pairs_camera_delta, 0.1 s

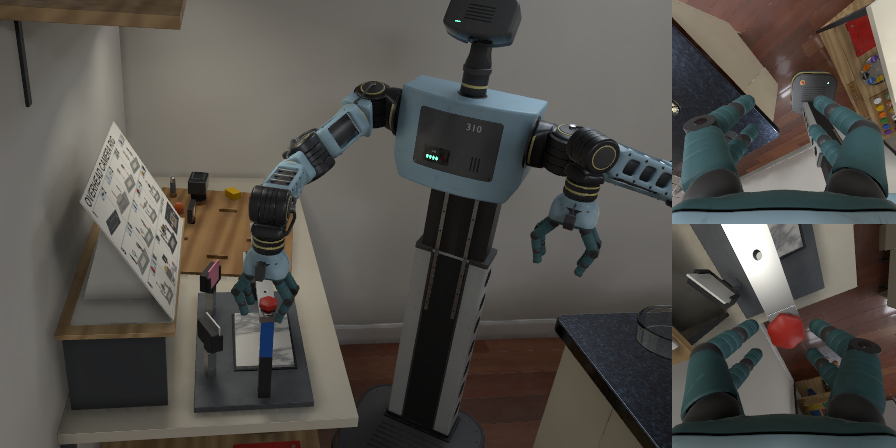R -139 162 1241, -10 88 46, 97 18 -13, 52, tips 19 -34 131, 19 34 131, -19 34 131, -19 -34 131. L 426 67 1213, -9 88 46, -89 -28 37, 60, tips 19 38 131, 19 -38 131, -19 -37 131, -19 38 131. Base. Camera 978, 9 -88 -46

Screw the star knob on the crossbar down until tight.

R: position x=+7 y=+0 z=+0 rotation rx=+2.5 ry=-26.0 rz=-13.8 grip=-1 thumb thumb_x=+0 thumb_y=-1 thumb_z=+0 index index_x=+0 index_y=+0 index_z=+0 middle middle_x=+0 middle_y=+1 middle_z=+0 ring ring_x=+0 ring_y=+1 ring_z=+0 | L: position x=+0 y=+0 z=+0 rotation rx=-0.1 ry=+0.0 rz=-0.1 grip=+1 thumb thumb_x=+0 thumb_y=+0 thumb_z=+0 index index_x=+0 index_y=+1 index_z=+0 middle middle_x=+0 middle_y=+0 middle_z=+0 ring ring_x=+0 ring_y=+0 ring_z=+0 | base forward=+0 left=+0 turn_left=+0.0
